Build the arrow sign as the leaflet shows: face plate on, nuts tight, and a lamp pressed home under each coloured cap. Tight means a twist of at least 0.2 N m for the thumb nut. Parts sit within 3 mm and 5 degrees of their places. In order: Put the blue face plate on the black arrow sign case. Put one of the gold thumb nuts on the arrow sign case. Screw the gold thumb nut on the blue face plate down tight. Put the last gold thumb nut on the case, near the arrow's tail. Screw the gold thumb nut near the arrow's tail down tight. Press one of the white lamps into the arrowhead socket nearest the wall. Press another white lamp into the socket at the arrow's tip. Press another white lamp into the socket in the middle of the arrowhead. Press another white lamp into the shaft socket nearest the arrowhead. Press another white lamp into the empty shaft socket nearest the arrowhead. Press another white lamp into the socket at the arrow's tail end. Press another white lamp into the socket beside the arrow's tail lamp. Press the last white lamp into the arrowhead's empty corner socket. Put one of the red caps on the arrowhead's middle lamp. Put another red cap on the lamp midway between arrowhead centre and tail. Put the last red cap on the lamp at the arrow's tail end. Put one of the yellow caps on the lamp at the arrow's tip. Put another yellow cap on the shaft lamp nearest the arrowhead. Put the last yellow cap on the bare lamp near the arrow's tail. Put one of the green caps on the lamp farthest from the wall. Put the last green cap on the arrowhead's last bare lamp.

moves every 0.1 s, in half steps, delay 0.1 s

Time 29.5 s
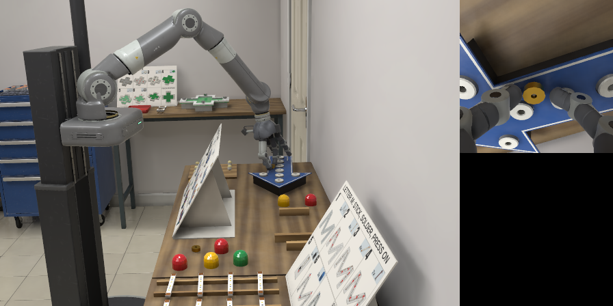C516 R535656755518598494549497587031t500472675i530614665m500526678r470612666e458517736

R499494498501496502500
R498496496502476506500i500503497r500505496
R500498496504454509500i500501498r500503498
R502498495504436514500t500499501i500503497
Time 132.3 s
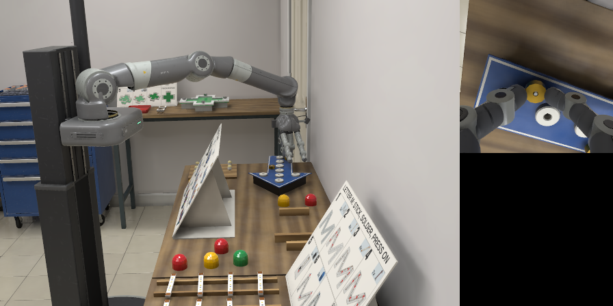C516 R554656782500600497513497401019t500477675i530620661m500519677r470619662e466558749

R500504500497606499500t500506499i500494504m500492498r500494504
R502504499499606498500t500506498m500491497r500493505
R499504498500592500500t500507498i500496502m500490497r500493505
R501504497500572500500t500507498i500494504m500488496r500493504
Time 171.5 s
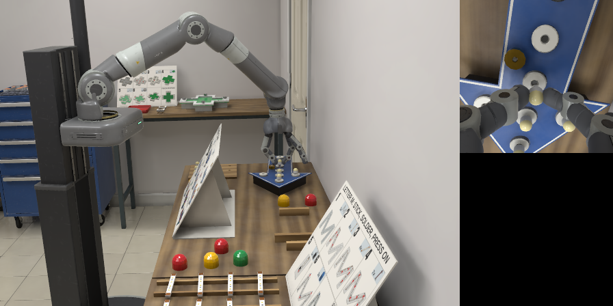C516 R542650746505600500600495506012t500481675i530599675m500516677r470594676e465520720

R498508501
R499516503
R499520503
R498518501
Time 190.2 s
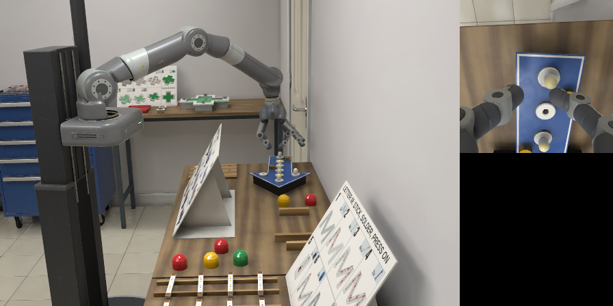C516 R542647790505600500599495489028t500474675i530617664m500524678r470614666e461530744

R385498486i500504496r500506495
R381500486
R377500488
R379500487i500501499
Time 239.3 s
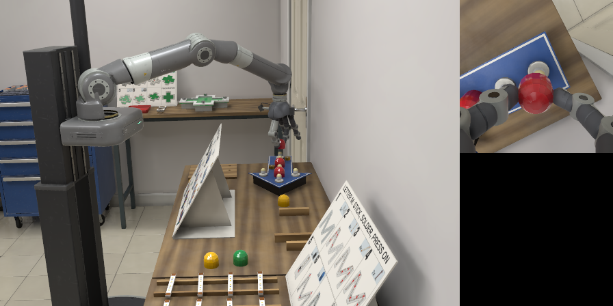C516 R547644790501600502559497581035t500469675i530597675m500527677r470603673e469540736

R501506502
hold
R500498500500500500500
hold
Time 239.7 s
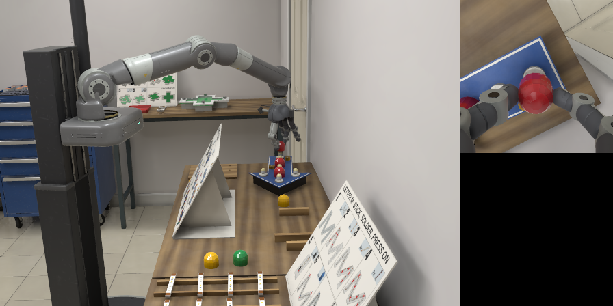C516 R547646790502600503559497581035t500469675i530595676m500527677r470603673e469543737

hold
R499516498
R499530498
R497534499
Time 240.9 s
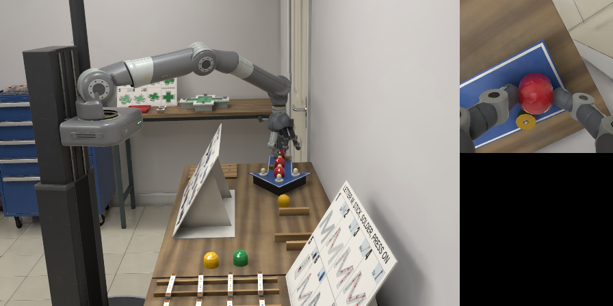C516 R547656790502600503559497581034t500470675i530595676m500527677r470603673e470549738

R500502500
R500494500
R500494500
hold
hold
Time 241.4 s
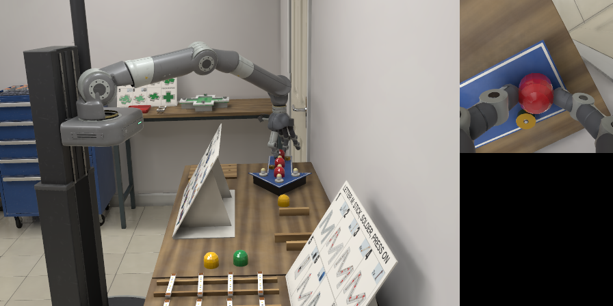C516 R547655790501600502559497581034t500470675i530595676m500527677r470603673e470548738

Rt500509498m500485496r500503498
Rt500501500m500499500r500501500
Rt500499500m500501500
Rt500498500m500502500
Rt500497499m500503499r500500501
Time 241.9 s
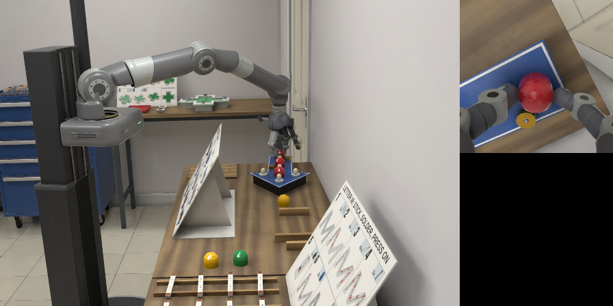C516 R547655790502600503559497581038t500468676i530595676m500529678r470603674e470548738

R499494498t500494500i500509496m500507500r500506496
R499474498t500493500i500519490r500512492
R499450498t500496500i500520489r500516488
R496430491t500498500i500516489
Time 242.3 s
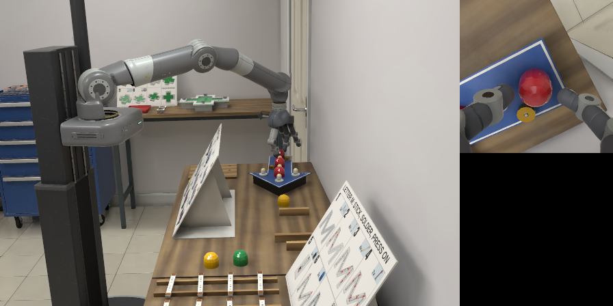C516 R547652790502600503559497581048t500463675i530603672m500535678r470606672e470546738

R492416477i500512491r500508494
R485416454498502501500i500509493m500501500r500505496
R477424432i500506495r500505496
R473436412r500505496
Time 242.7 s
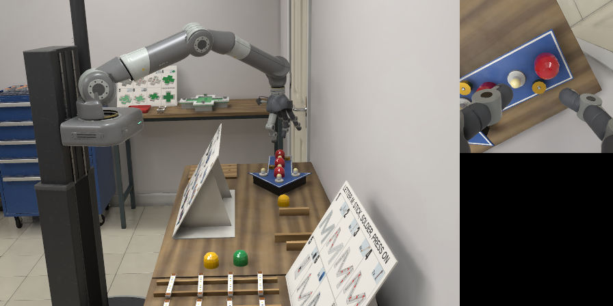C516 R545633783502600502560497580052t500461675i530623659m500536678r470617663e467531733

R468446396501502502500r500505496e473414422
R463452390501504502500i500501499r500505496e468420420
R462454388r500504496e462426427
R462456388499502503500e458434433
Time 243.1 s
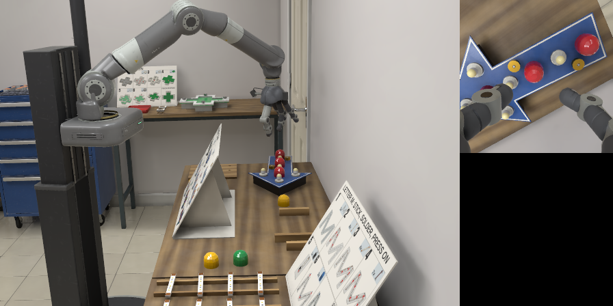C516 R538622761503600503561496579052t500461675i530624657m500537678r470623659e460511717

R464458387499504503500r500503497e455440437
R463460385
R463460383499504503500
R462462386r500504496
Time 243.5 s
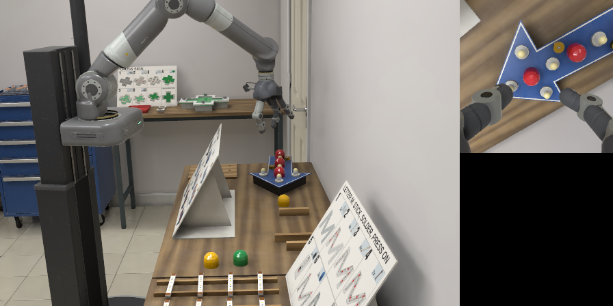C516 R530612736503600503563496578052t500461675i530625657m500537678r470622660e449497702

R463464385499502503500r500504496
R463466385499504503500
R463466385r500503497
R463468385499504503500
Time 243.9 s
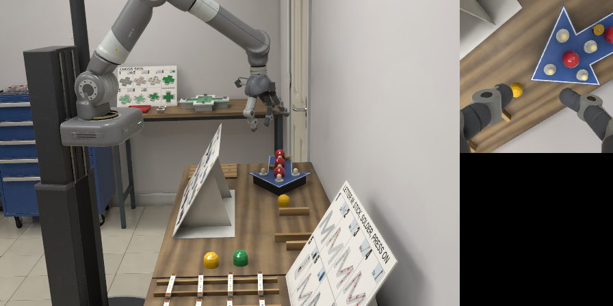C516 R521604711503600503565496576052t500461675i530625657m500537678r470622659e437487692

R463470383
R462472381498504501500
R466474391
R478484435r500503497
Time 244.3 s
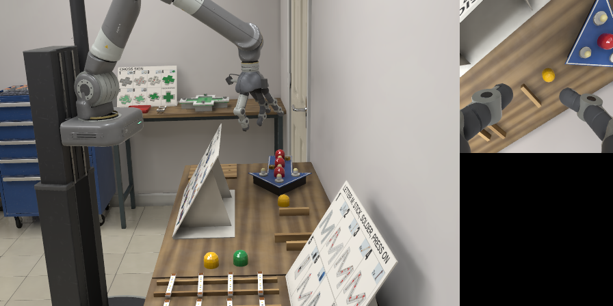C516 R513598685503600502567496575052t500461675i530625657m500537678r470621660e426481685

R495496478
hold
Rr500503497
R496498491
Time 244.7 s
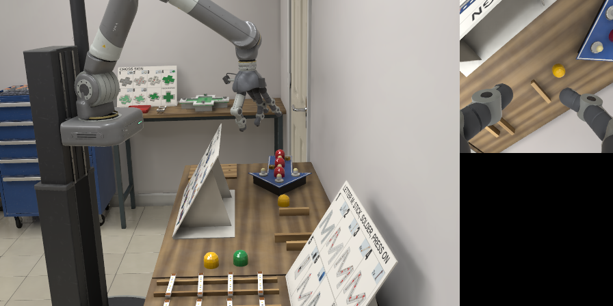C516 R512596680502600502567497575052t500461675i530625657m500537678r470620661e423480684

R482490449500502500500
R470482406500504500500r500503497
R463480383
R461482380503504501500r500503497
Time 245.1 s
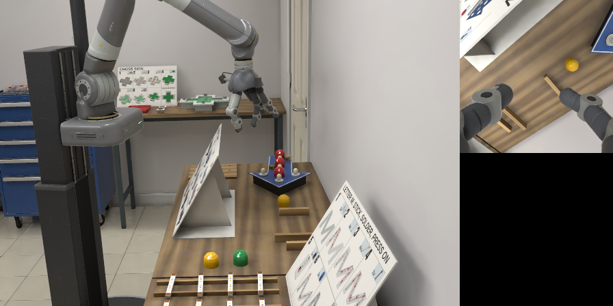C516 R507594666502600502568497573053t500461675i530625657m500537678r470618662e420479682

R462486381501504502500r500507494
R462490381r500507494
R460494382500504500500r500508493
R462498381r500503497
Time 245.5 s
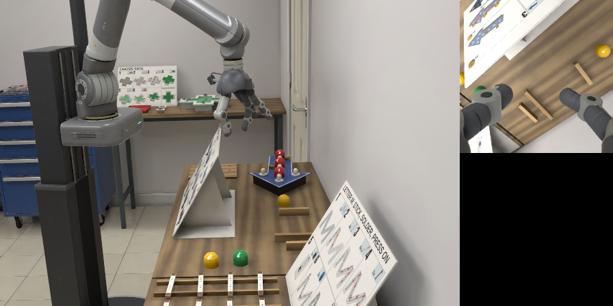C516 R498591640502600502569497572053t500461675i530625657m500537678r470623659e416479675

R462502381498504501500
R463506385
R464512387
R465520389500502500500
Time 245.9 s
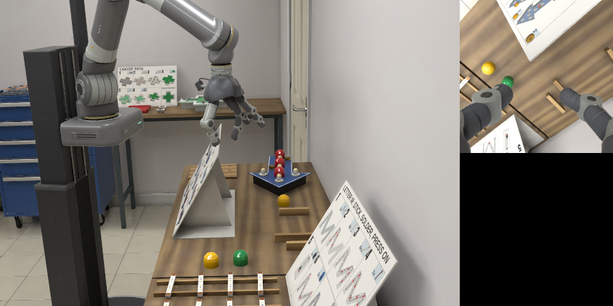C516 R490592614502600502571497571053t500461675i530625657m500537678r470625657e415482666

R465530393500504500500
R468540401e500534444
R471552412497502499500e501538443
R475562422
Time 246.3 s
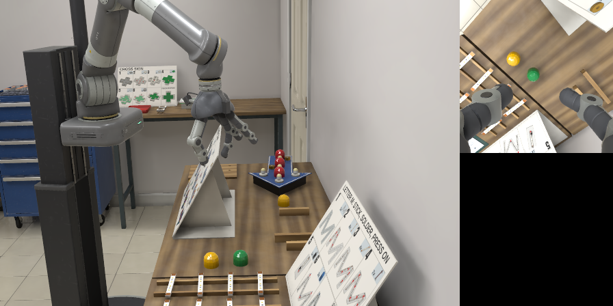C516 R483598593502600503572497569053t500461675i530625657m500537678r470625657e416489653

R480574439
R486582454
R492588471
R496590486
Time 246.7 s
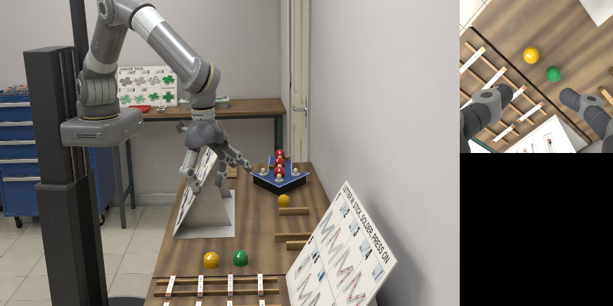C516 R478616578502600503572497569053t500461675i530625657m500537678r470625657e418499642

R498590496
R501588502
R502588504
R502588504
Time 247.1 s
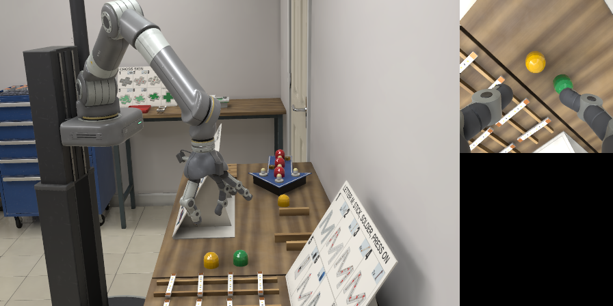C516 R478633577502600503572497569053t500461675i530625657m500537678r470625657e421508635

R501574502
R501556502
R500528500
hold
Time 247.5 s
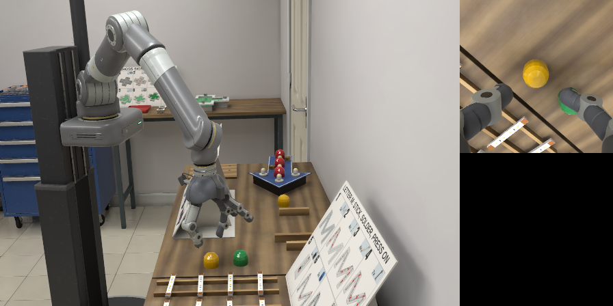C516 R478651577502600503572497569053t500461675i530625657m500537678r470625657e425517630

R500498500
hold
R501504502
R501520502
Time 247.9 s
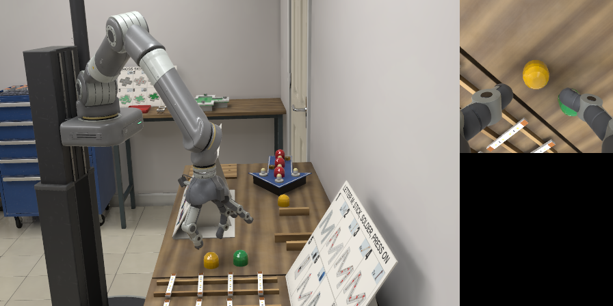C516 R478651577502600502572497569053t500461675i530625657m500537678r470625657e425517630

R501538502
R500552500
R500556500
R500546500
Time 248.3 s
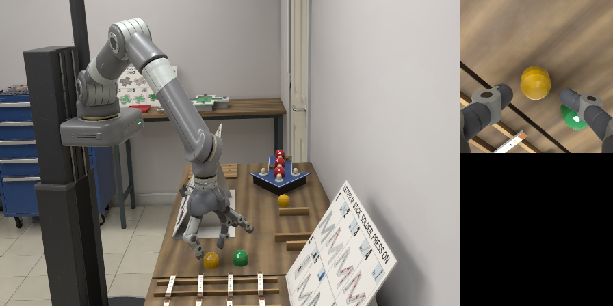C516 R478660577502600502572497569053t500461675i530625657m500537678r470625657e427522628

R500532500
R500516500
hold
hold
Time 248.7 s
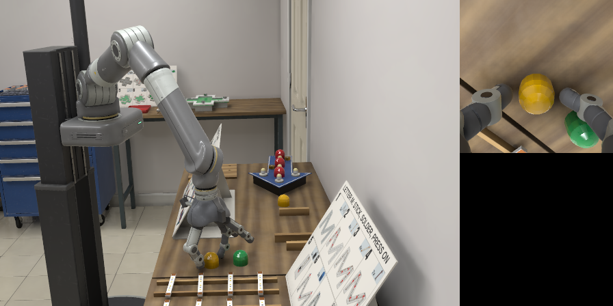C516 R478666577502600502572497569053t500461675i530625657m500537678r470625657e428527626

hold
Rt500508500m500492500
Rt500501500i500499500m500497500
Rt500508499i500497503m500488498r500496504
Rt500504500i500501500m500495500r500500501
hold
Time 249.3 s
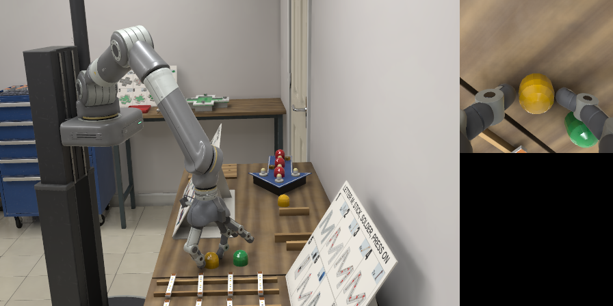C516 R478666577502600502572497569045t500465676i530624658m500532678r470625657e428527626

Ri500500499m500496499
Rt500510498i500494505m500484495r500497502
Rt500517495i500493506m500473490r500494505
R500488500t500518494i500492506m500473490r500491507
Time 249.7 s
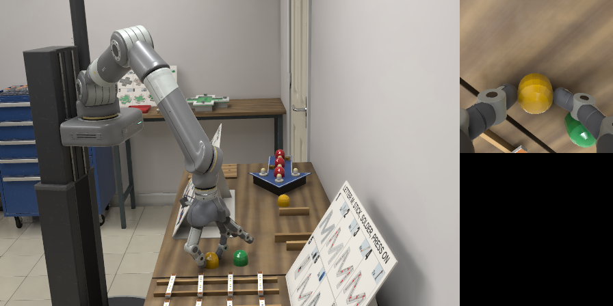C516 R478666577502600502572497569039t500467676i530623658m500529678r470623658e428527626

R500464500500502500500t500520494i500492506m500472490r500493505
R501436502500504500500i500492506r500495503
R502416506500506500500i500492505r500499501
R509408511500508500500i500492505r500501499
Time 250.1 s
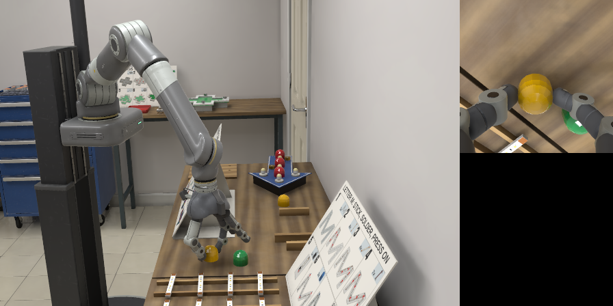C516 R478661577502600502573497568035t500468675i530614665m500527677r470609670e427522628

R519408524501510502500i500492505
R532412538501510502500i500492505
R543420553501510502500i500492504
R550426565501512502500i500493503
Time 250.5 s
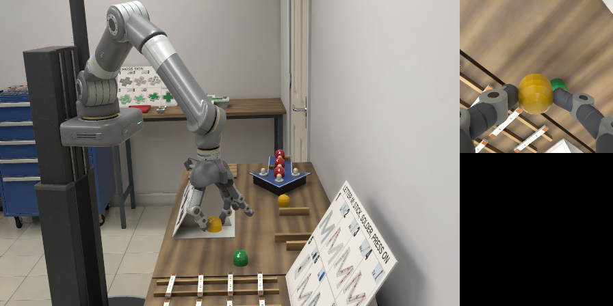C516 R482639582503600501578497563035t500469675i530603672m500527677r470603673e425509637

R559432575502512499500i500494502r500505497
R565438581502514499500
R569446588501514502500
R571454593501514502500
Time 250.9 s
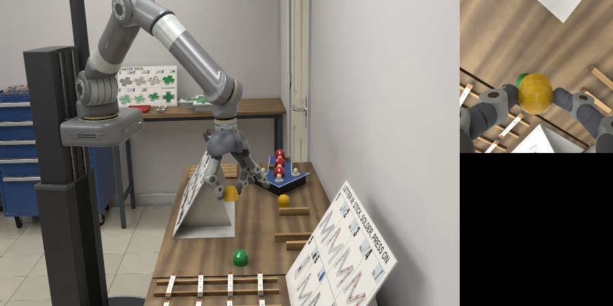C516 R493625596503600501583497556035t500469675i530595675m500527677r470604673e428500649

R571458598500516500500
R567462600500516500500
R565470605502514499500
R564478607502514499500
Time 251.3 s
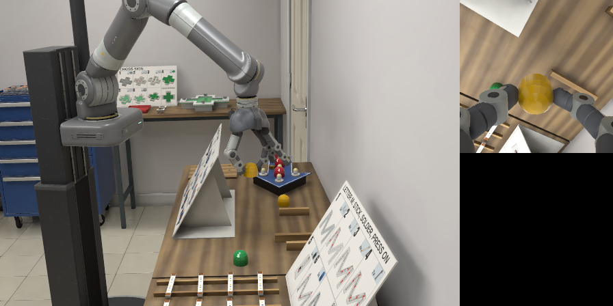C516 R510614620503600500590497544035t500469675i530594676m500527677r470608671e434495661

R559486612503516501500
R552494615500516500500
R546504617500514500500
R543514619502514499500
